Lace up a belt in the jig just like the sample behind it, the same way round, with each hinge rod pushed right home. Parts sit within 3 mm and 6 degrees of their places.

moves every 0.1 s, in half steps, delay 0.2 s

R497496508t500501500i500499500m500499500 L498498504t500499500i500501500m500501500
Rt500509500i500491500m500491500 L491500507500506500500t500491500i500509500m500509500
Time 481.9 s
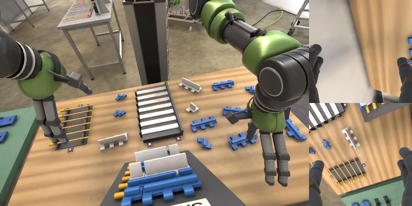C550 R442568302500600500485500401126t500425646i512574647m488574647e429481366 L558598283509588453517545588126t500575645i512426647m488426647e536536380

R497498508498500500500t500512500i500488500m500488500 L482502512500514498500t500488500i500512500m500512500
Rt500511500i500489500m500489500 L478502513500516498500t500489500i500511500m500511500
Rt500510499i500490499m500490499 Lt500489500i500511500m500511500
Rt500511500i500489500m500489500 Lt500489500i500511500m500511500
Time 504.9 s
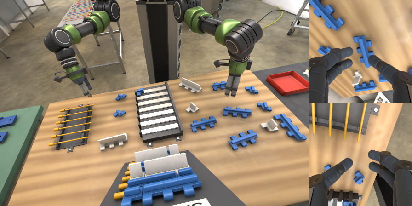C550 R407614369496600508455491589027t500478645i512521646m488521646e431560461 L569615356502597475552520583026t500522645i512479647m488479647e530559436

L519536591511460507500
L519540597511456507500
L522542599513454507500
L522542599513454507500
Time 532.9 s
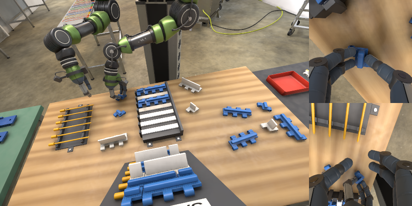C550 R407614369496600508455491589027t500478645i512521646m488521646e431560462 L439637382504600507453508412012t500514645i512485646m488486647e524559419

L502498500t500499500i500499500m500501499
L504478500500494500500t500492497i500505498m500507497
L510452499500490500500t500485492i500512495m500513494
L529422492500480500500t500480489i500517493m500517492
L557408482500474500500m500518492
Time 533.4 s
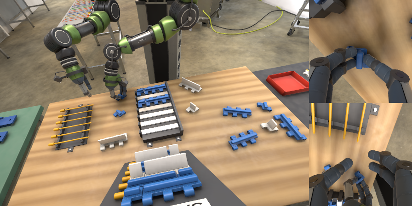C550 R407614369496600508455491589027t500478645i512521646m488521646e431560462 L439636381504600507454508412008t500512646i512486646m488487647e525559420

L590422469500468500500m500519492
L615446459500464500500t500482491
L633472454500464500500
L641486451500462500500
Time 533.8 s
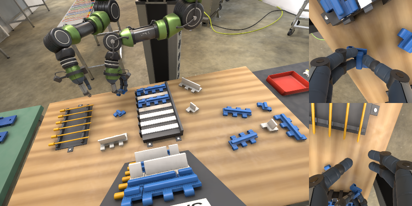C550 R407614369496600508455491589027t500478645i512521646m488521646e431560462 L448623378503600508466508406007t500511644i512487646m488487647e534560423

L643494451500464498500
L643494451500464498500
L641496451500464498500
L641496451500462498500
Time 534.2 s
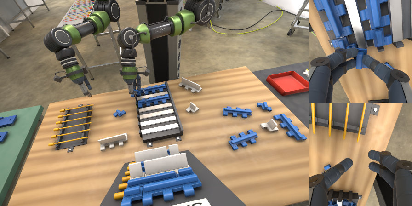C550 R407614369496600508455491589027t500478645i512521646m488521646e431560462 L470621370501600509486509401007t500511644i512487646m488487647e545559430

L639500451500464498500
L631508454498466498500
L600526466498474498500
L565540479498482498500
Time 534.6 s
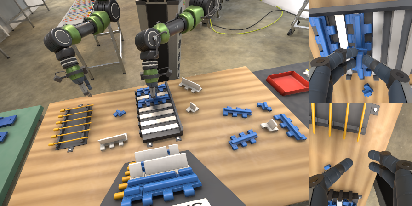C550 R407614369496600508455491589027t500478645i512521646m488521646e431560462 L492620362499600509506509401007t500511644i512487646m488487647e548557440

L531536492
L514522497
L504508500
hold
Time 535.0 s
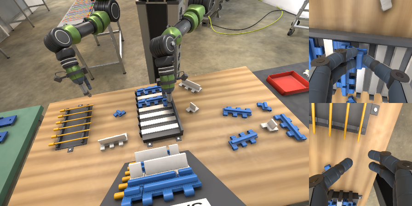C550 R407614369496600508455491589027t500478645i512521646m488521646e431560461 L502625358498600509516509402007t500511644i512487646m488487647e547557442

hold
hold
L500502502496498500500
L500506502492498501500
L500514502492498501500
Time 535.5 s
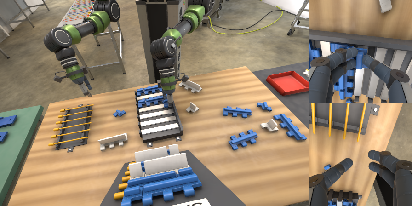C550 R407614369496600508455491589027t500478645i512521646m488521646e431560461 L502626358499600509516509402007t500511644i512487646m488487647e547557442

L500518502
L500518502
L500514502t500483492m500520491
hold
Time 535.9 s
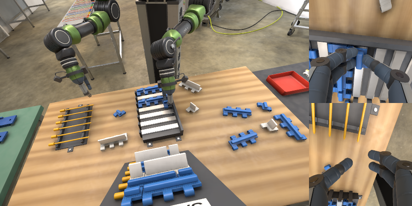C550 R407614369496600508455491589027t500478645i512521646m488521646e431560461 L502628358499600505518505402007t500511644i512487646m488487647e548557443

hold
hold
L500502502t500487494i500512495m500515493
Lt500495498i500504499m500505498
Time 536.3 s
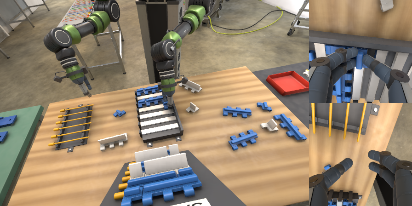C550 R407614369496600508455491589027t500478645i512521646m488521646e431560461 L502630358499600505517505402007t500511645i512487646m488487647e548557443

Lt500501500i500499500m500499500
L502498502t500502500i500498500m500497500
L502494502t500503500i500496500m500496500
L502490502500498500500t500503500i500495500m500495500
L502478502500494500500t500508500i500493500m500494500
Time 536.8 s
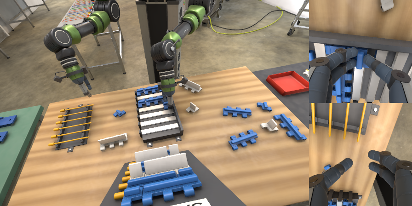C550 R407614369496600508455491589027t500478645i512521646m488521646e431560461 L502630358499600505517505402011t500513645i512486646m488485647e548557443

L508468501500488500500i500496501
L518468499500476500500i500497501
L532476498500464500500
L544486495502454500500
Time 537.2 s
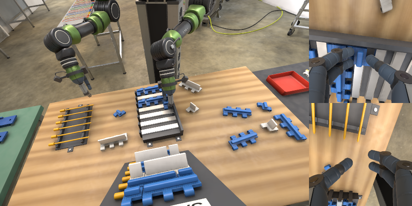C550 R407614369496600508455491589027t500478645i512521646m488521646e431560461 L503626358498600505521505402024t500521645i512480646m488480647e548557443

L550492496502450500500
L550496494502448500500
L550498494500448500500
L550500494500448500500
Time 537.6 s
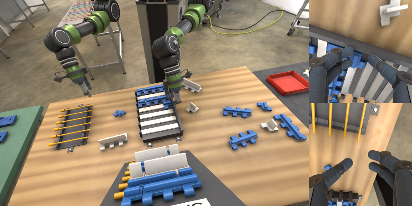C550 R407614369496600508455491589027t500478645i512521646m488521646e431560461 L508624357497600505541506409026t500522645i512479647m488479647e547557444

L550502494500448500500
L552502494502448500500
L552504496502448500500
L552504496502448500500
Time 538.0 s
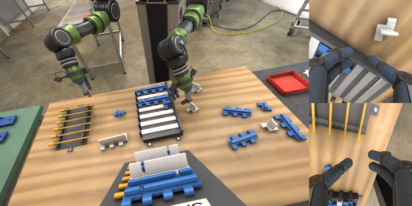C550 R407614369496600508455491589027t500478645i512521646m488521646e431560461 L517624356495600504568507427026t500522645i512479647m488479647e544557444

L550504496502448500500
L550502494500448500500
L550502494500448500500
L550502494500448500500
